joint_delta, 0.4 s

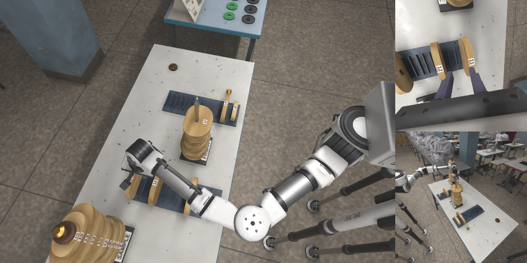R joints -56 82 83 79 -75 -84 64, 865 175 201, 22 2 -97, 97 5 22, 35. Torso joints 674. Base. Camera 586 399 1057, 11 -47 -88, -97 -25 1

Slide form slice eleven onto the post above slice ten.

R659512498214450449651500 B500500500
